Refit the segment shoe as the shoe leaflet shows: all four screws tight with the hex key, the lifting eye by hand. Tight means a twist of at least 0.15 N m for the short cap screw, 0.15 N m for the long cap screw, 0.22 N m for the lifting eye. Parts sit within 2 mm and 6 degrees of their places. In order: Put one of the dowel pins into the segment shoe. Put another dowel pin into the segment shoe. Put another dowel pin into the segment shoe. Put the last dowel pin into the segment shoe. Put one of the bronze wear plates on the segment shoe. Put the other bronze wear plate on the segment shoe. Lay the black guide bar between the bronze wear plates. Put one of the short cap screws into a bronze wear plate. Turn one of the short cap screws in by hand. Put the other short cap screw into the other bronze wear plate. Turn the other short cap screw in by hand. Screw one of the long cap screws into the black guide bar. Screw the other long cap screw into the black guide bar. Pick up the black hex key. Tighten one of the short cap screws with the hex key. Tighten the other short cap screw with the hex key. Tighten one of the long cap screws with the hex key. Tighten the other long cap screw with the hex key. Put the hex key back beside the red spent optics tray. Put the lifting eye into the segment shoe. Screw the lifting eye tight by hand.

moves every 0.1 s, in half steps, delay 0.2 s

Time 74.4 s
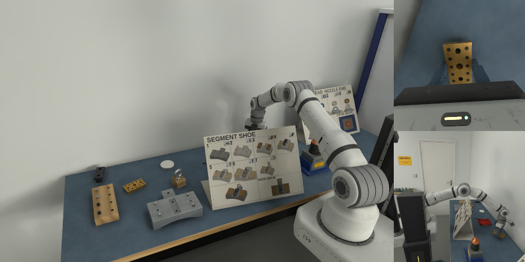C529 R580695572500600500588500453050e597592491

R465460473500494500500
R455450464500494500500
R444438456500492500500
R436430450500490500500
R432428447500490500500
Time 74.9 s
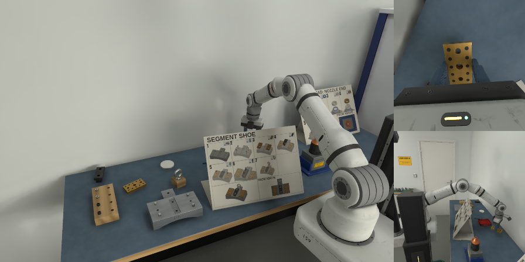C529 R574688566500600500590500456050e593585487

R432428445500490500500
R432426445500490500500
R432426445500490500500
R432426445498490500500
R432428447498490500500
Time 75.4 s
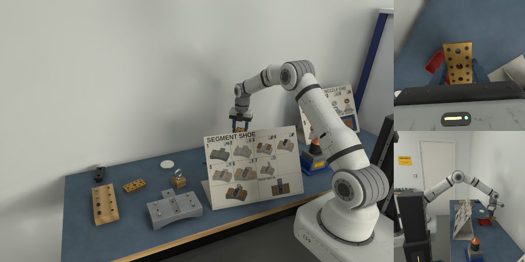C529 R555670552500600500593500465050e586569475

R432426447500490502500
R434426446500490502500
R434428442500488500500
R434432438500488500500
R436438432500488500500
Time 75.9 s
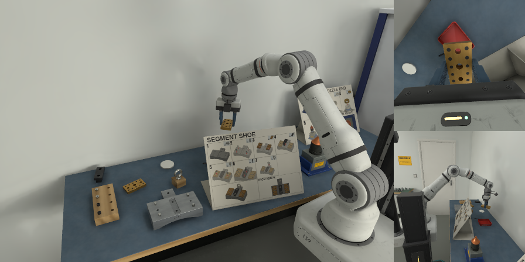C529 R535649537500600500597500475050e580559462

R441440426500488500500
R443446420500486500500
R445450416500486500500
R447452412500486500500
R447454412498486500500
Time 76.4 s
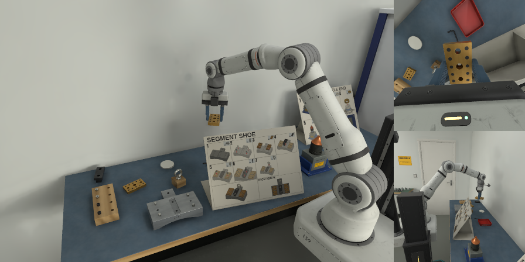C529 R518634517500600500599500487050e576551449

R447460410498484500500
R445468410500482502500
R445484408500480502500
R445500410500480500500
R451516422500480500500
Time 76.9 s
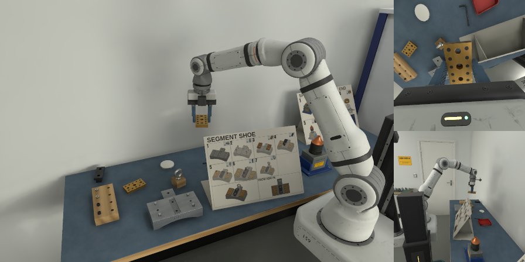C529 R503624493500600501600500502050e573545436

R458524434500482500500
R464528441498484500500
R466534443498484500500
R468550439500482500500
R470566435500480502500
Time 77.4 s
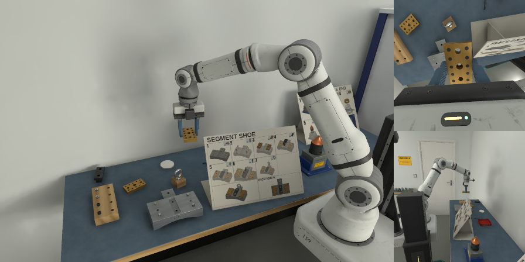C529 R491630474500600500598500519050e568545428

R482580439500484502500
R496592452500488500500
R509598464500492500500
R519600473500494500500
R523596477500496500500
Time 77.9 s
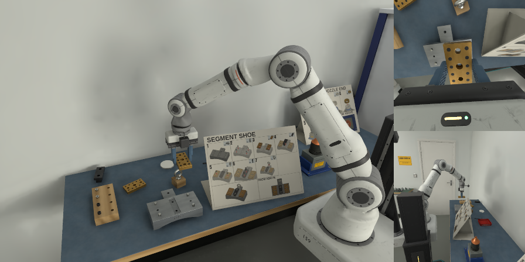C529 R486652458500600501594500533050e561548424

R523592479500496500500
R517580485
R510564492
R504544498
R502528498
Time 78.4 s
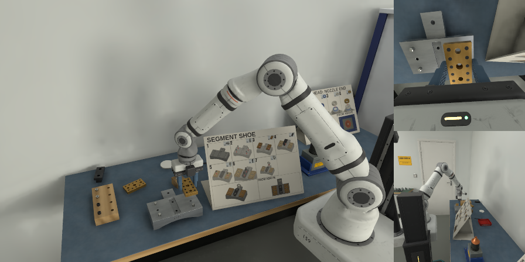C529 R491677453500600501593500536050e554554426

R502512498
hold
hold
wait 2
R508502500
R514510499498498500500
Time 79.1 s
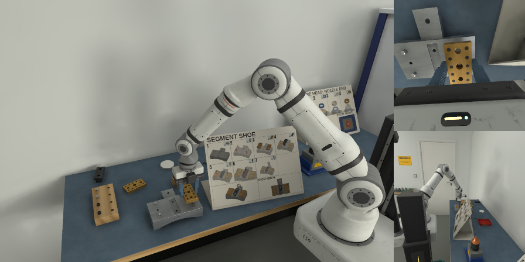C529 R491683453500600501593500536050e551557427

R512514498
R506514500
hold
hold
hold
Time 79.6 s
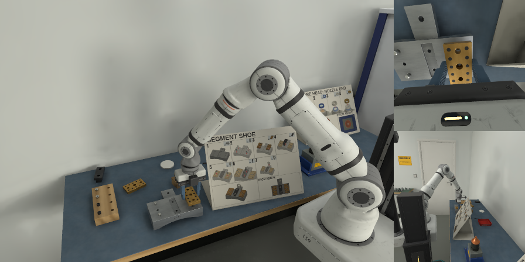C529 R493687452500600500593500537050e550558428

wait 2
R500500500
R500504500
R500508500
R500506500
R500506500
